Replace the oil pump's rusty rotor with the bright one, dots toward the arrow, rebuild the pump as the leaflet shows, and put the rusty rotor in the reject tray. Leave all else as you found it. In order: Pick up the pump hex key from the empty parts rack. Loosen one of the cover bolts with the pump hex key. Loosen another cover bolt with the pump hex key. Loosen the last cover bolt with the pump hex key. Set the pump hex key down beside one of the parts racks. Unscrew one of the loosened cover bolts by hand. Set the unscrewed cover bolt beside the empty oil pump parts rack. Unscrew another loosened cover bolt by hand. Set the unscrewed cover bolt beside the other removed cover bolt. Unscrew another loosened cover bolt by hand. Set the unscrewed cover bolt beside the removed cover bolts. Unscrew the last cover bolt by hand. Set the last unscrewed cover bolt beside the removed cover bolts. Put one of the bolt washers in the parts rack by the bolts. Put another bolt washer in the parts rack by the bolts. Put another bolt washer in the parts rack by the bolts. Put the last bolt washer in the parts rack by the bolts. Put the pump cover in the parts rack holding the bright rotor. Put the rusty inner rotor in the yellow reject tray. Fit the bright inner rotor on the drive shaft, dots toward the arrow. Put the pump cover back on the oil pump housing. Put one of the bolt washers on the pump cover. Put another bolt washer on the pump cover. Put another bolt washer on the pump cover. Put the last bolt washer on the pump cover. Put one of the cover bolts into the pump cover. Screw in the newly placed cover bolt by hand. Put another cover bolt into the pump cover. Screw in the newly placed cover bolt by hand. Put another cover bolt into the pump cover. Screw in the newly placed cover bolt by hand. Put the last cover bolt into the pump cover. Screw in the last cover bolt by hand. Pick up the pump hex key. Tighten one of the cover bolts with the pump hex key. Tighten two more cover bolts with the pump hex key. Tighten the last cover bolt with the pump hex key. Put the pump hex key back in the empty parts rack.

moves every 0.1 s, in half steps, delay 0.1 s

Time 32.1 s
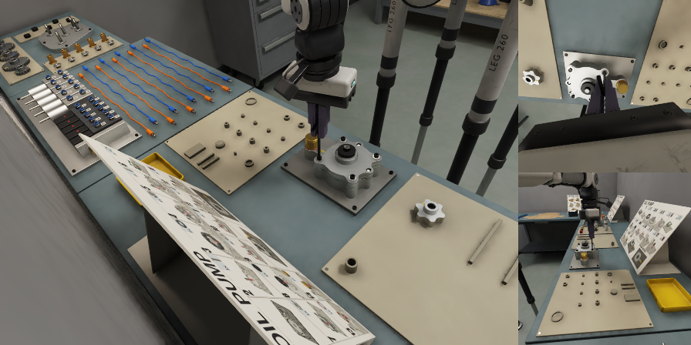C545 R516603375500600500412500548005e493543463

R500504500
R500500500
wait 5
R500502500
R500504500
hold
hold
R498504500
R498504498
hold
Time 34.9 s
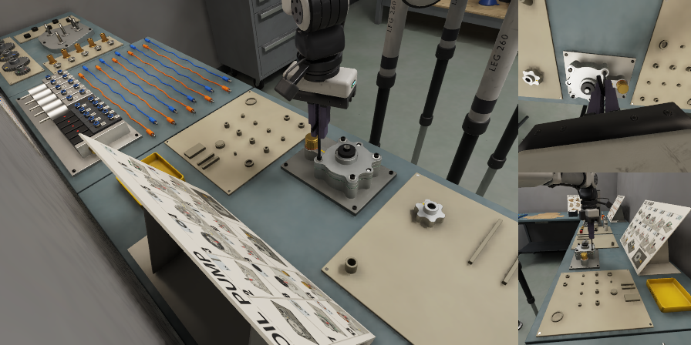C545 R516603375500600500412500548005e493543463

hold
hold
hold
hold
hold
R500504500
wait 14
R500500500
R500498500
R500496500
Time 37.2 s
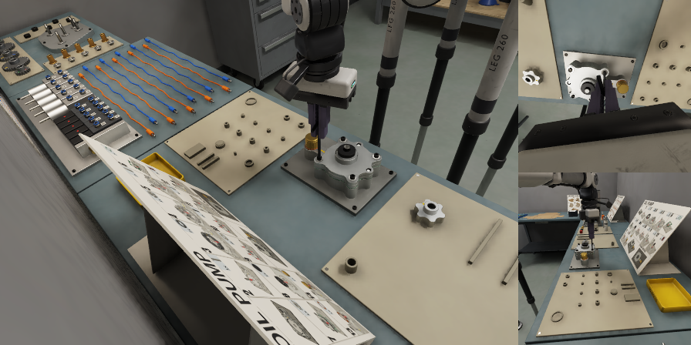C545 R516603375500600500412500548005e493543463

R500494502498500502500
hold
R500498500
hold
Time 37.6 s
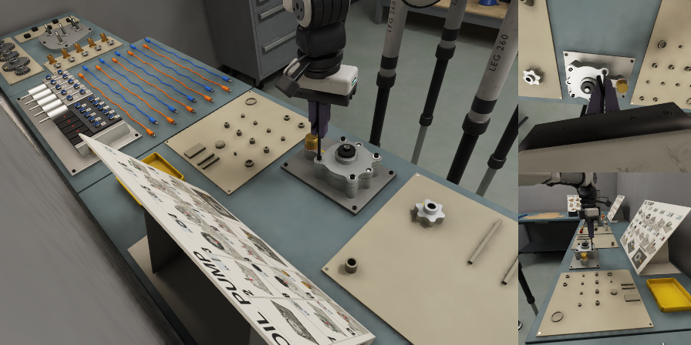C545 R516602375500600499412500548005e493543463

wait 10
R498500500
hold
hold
hold
hold
R502500500
hold
hold
hold
hold
hold
hold
hold
hold
hold
R502502500
R502504500
R500506500
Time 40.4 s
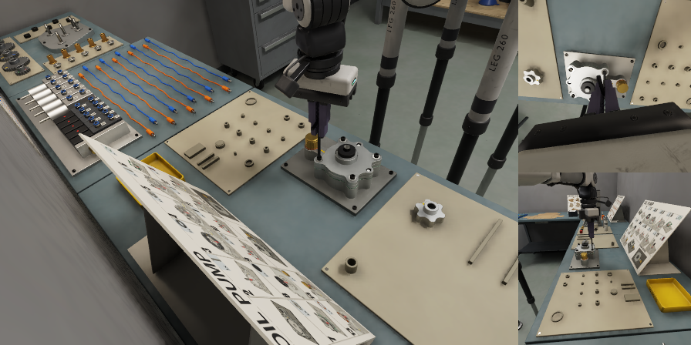C545 R516602375500600499412500548005e493543463

hold
R500504498
R500504500
R500506500
R500500500
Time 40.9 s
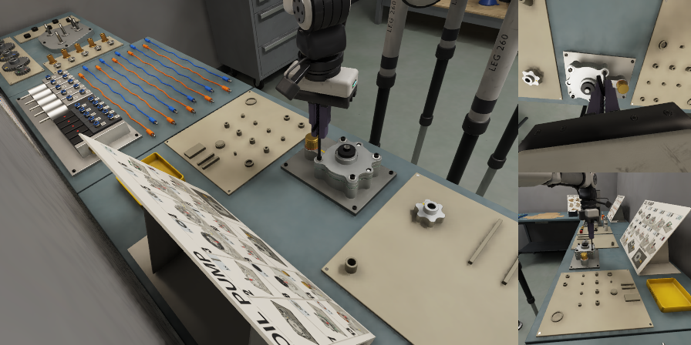C545 R516603375499600499412500548005e493543463

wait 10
R500502500
R500504500
hold
R500504500500496500500
R500506500500490500500
R500504500500486500500
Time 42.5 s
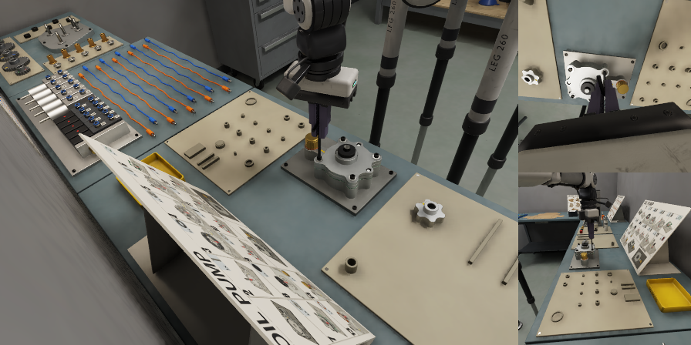C545 R516603375499600499411500546005e493543463

R500504500500484500500
R500504500500486500500
R500504500500490500500
R500504500500492500500
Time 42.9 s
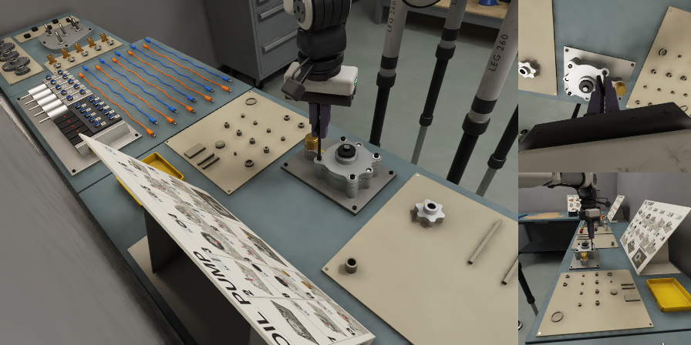C545 R516603375499600499407500536005e493544463

R500504500500494500500
R500504500500494500500
hold
R500504500500494500500
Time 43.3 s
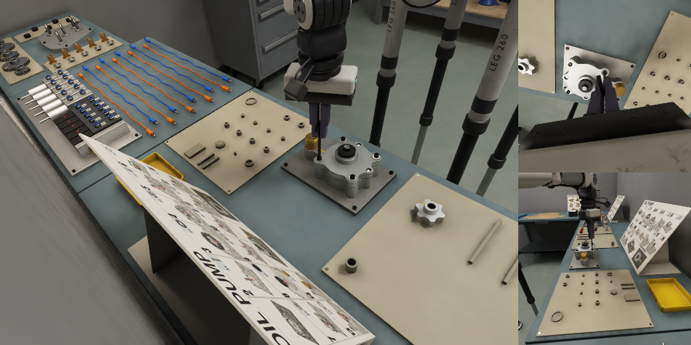C545 R516603375499600499405500532005e493544463

R500504500500494500500
R500504500500494500500
R500504500500494500500
R500504500500494500500
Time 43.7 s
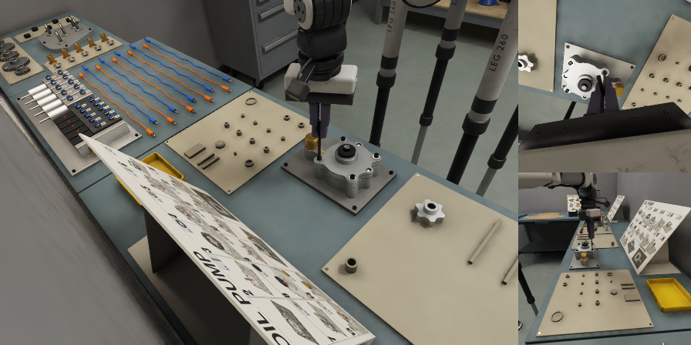C545 R516603375499600499404499528005e493544463

hold
R498504500500492498500
R498504500500486498500
R500504500500484500500
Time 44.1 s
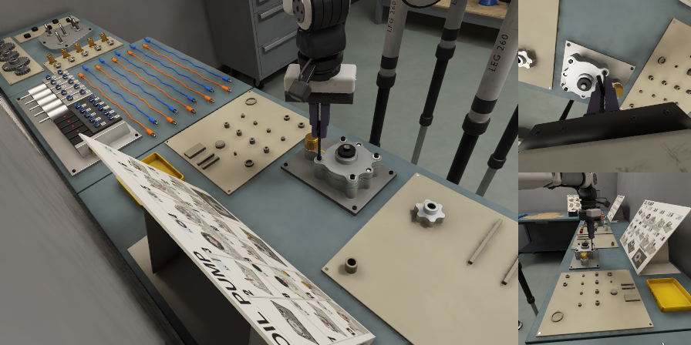C545 R516603375500600499403500523005e493545463

R502504500500484502500
R500504500500484500500
R500504500500484500500
R500504500500484500500
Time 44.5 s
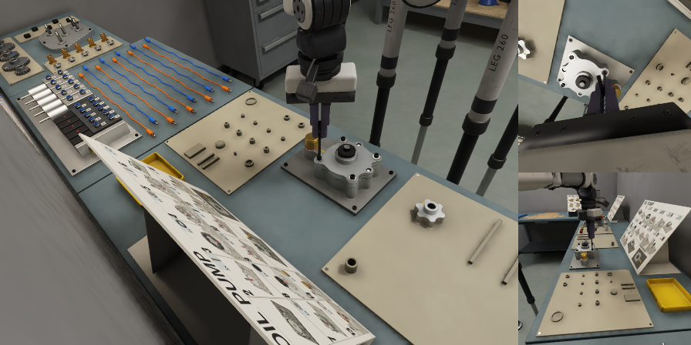C545 R516603375500600499401500511005e493546463

R500504500500484500500
R500504500500484500500
R500504500500484500500
R500504500500484500500
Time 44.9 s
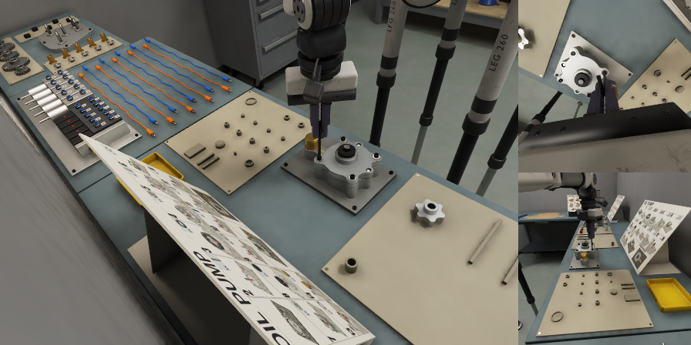C545 R516603375499600499400499499005e492546463

R500504500500484500500
R500506500500482500500
R500504500500482500500
R500504500500484500500
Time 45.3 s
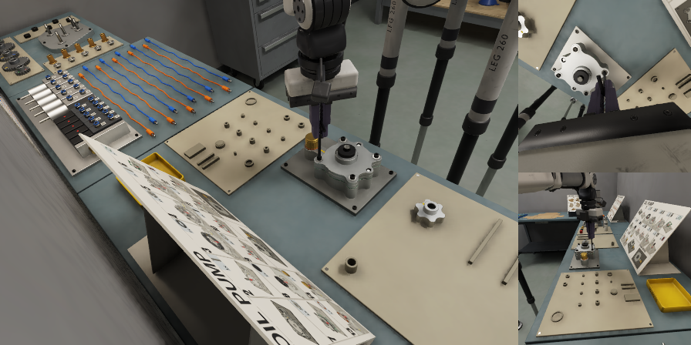C545 R516603375499600499401499486005e492547463

R500504500500484500500
R500502500500484500500
R500502500500484500500
R500502500500484500500
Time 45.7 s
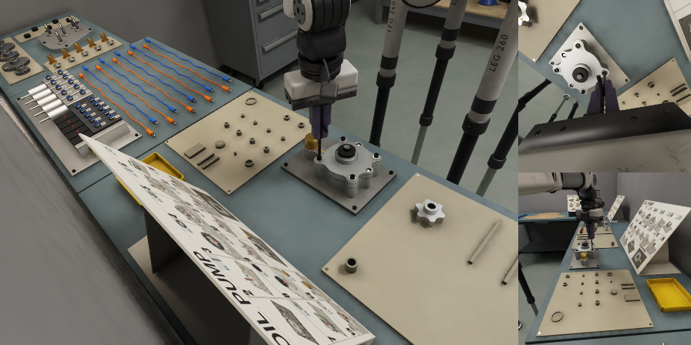C545 R516604375499600499403499475005e492548463

R500504500500484500500
R500500500500506500500
hold
hold
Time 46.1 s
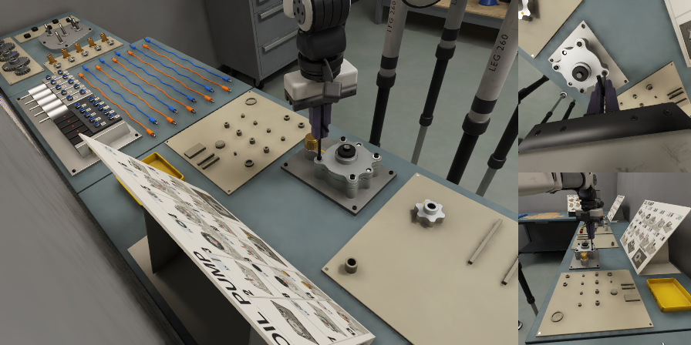C545 R516604375499600499404499472005e492548463

hold
hold
hold
R500502500
R500504500
R500506500
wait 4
R500504500
hold
hold
hold
R500506500
hold
R500508500
hold
R500508500500492500500
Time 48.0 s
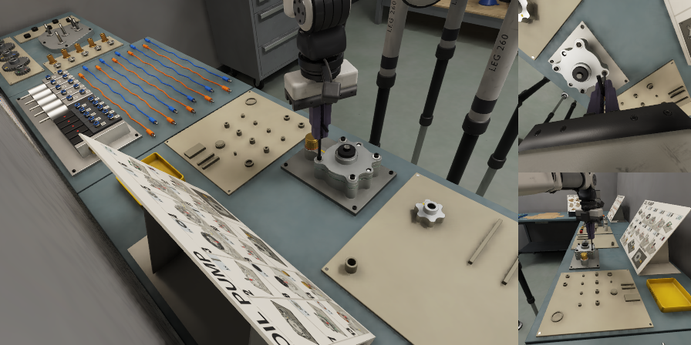C545 R516604375499600498404499473005e492548463

R500508500500478500500
R500508500500468500500
R500508500500466500500
R500508500500464500500
